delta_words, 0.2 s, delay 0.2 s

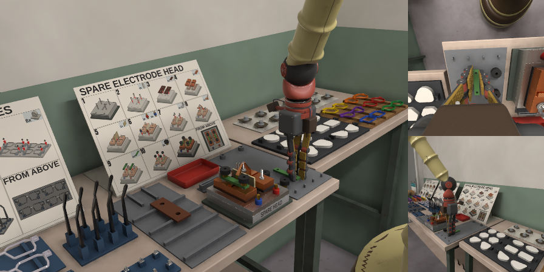R 215 499 924, 0 100 0, -74 0 -67, 14. Base. Camera 1342, -2 38 92, 100 5 0

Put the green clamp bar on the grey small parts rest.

R down 1 open 15 B500500500
